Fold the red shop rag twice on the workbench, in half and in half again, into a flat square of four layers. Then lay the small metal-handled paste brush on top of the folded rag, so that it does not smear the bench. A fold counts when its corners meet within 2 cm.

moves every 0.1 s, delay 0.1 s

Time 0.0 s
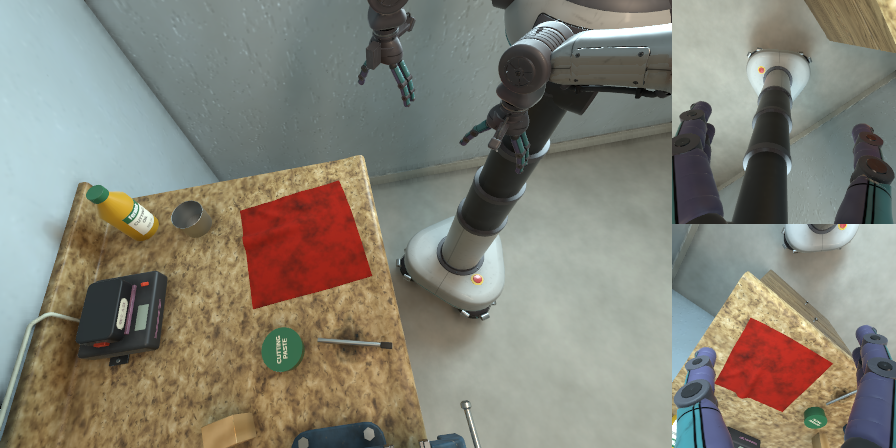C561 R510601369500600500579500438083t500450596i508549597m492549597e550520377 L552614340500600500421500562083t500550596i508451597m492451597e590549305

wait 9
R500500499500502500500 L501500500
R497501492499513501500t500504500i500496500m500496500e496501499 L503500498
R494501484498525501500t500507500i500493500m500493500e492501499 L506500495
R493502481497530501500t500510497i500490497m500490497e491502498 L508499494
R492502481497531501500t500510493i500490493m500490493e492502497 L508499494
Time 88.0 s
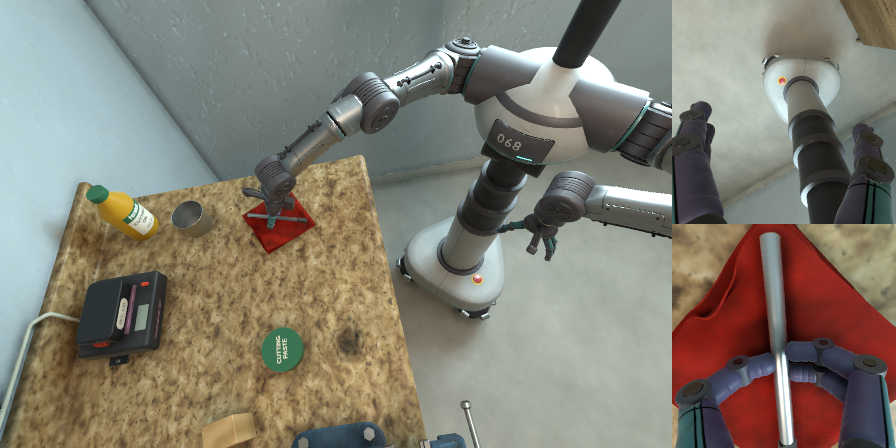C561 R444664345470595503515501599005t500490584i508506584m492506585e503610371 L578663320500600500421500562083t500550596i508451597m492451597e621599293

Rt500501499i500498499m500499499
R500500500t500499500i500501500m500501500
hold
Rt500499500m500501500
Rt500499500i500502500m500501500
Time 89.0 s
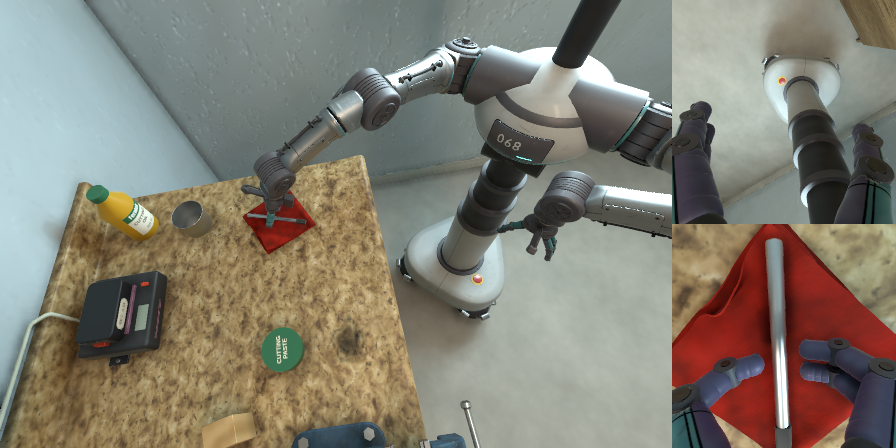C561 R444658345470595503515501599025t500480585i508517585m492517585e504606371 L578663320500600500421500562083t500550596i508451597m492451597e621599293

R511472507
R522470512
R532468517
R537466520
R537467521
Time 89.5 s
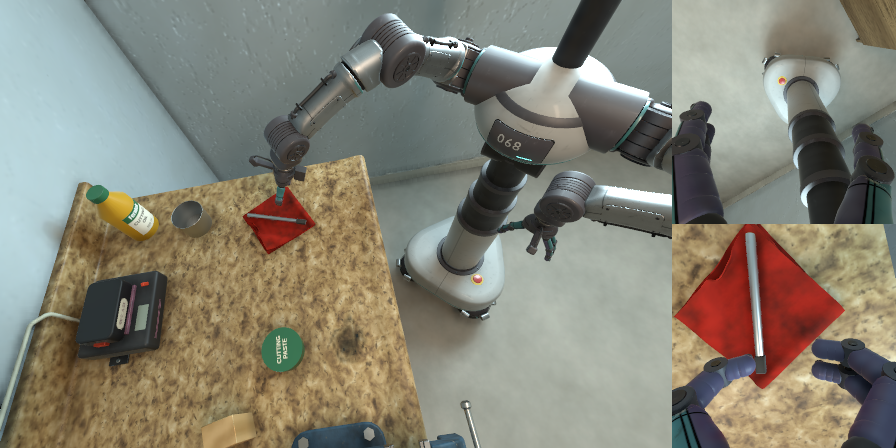C561 R455643351469595503515502599031t500478584i508521585m492521585e513588374 L578663320500600500421500562083t500550596i508451597m492451597e621599293

R537468521
R535470519e533471521
R522481512
hold
R500500501
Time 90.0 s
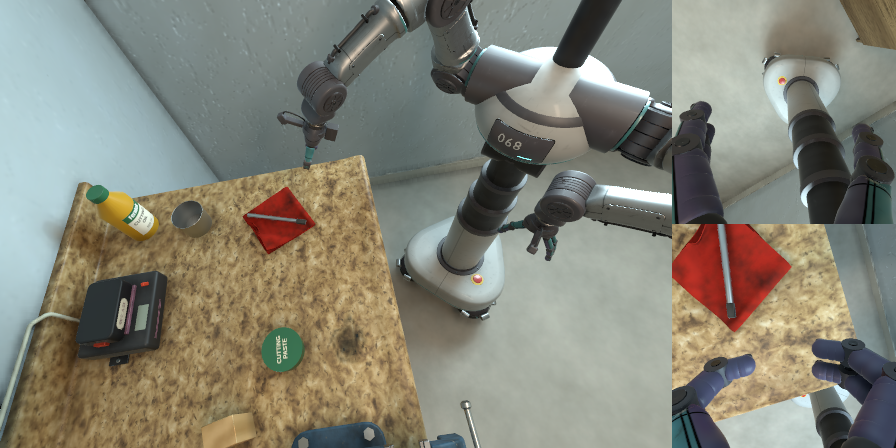C561 R471630360469595503515501599031t500478584i508521585m492521585e530570384 L578663320500600500421500562083t500550596i508451597m492451597e621599293

hold
hold
hold
hold
hold
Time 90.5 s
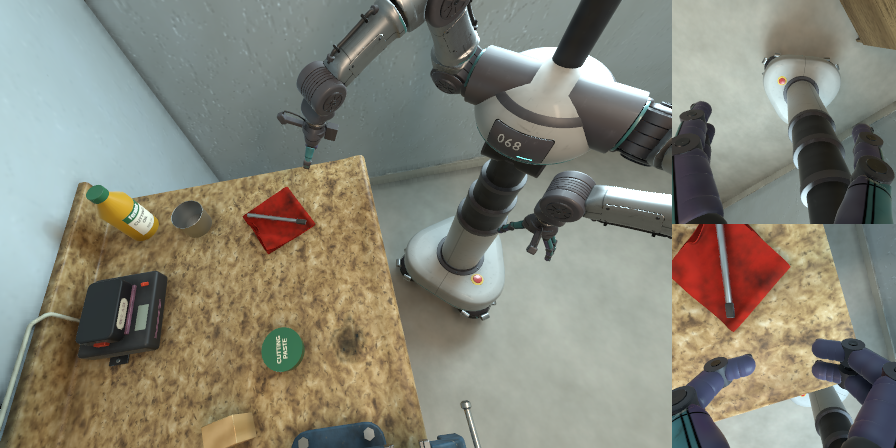C561 R471630360470595503515501599031t500478584i508521585m492521585e530570384 L578663320500600500421500562083t500550596i508451597m492451597e621599293

hold
hold
hold
hold
hold
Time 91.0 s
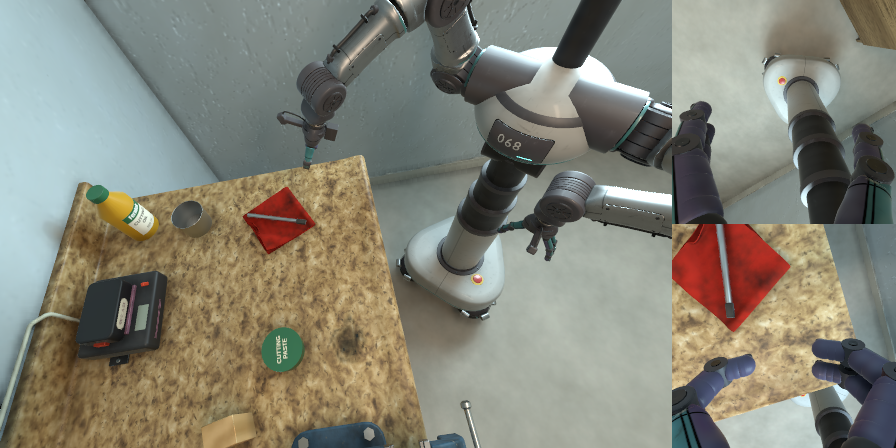C561 R471630360470595503515501599031t500478584i508521585m492521585e530570384 L578663320500600500421500562083t500550596i508451597m492451597e621599293

done
